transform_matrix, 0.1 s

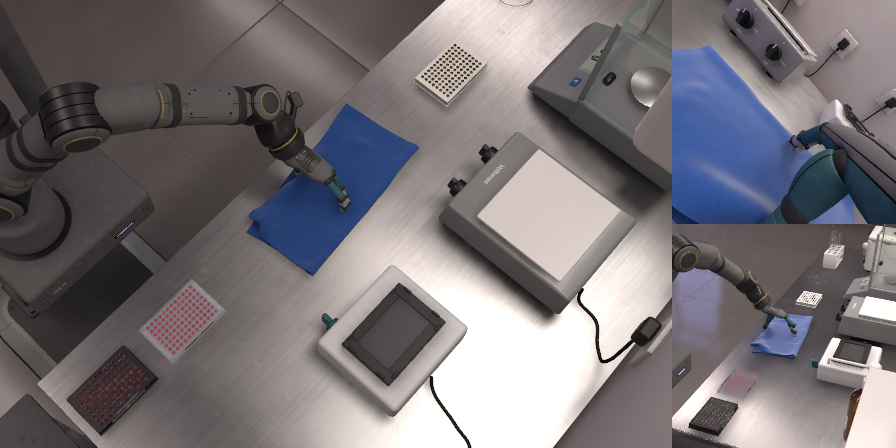R 408 403 916, 11 1 -99, 99 7 11, 81, tips 13 -16 100, 17 94 102, 3 96 102. Camera 862 -77 2295, -26 30 -92, 74 67 1
matrix: -0.070 0.991 0.110 0.408 0.998 0.070 0.010 0.403 0.002 0.111 -0.994 0.916; gripper: 0.081; thumb: 0.013 -0.016 0.100; index: 0.017 0.094 0.102; middle: 0.003 0.096 0.102

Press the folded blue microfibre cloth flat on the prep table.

matrix: -0.071 0.992 0.105 0.408 0.998 0.070 0.011 0.403 0.004 0.106 -0.994 0.914; index: 0.018 0.096 0.101; middle: 0.004 0.095 0.102
